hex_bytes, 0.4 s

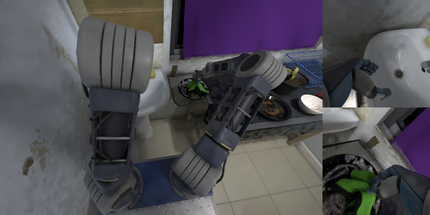R 258 621 688, 0 100 0, -17 0 98, 5, tips 14 27 105, 19 44 106, 7 44 106, -10 38 102. L -201 529 489, 26 70 66, 74 -58 33, 57, tips 12 -5 104, 18 -74 105, 3 -74 105, -10 -74 102. Camera 1462, 0 81 59, 100 0 0

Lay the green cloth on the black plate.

9B88119E98008007FFFFF8008008008008008008008008008008008008027FD7FE8018017FF4A4800800800800800800800800800800800800
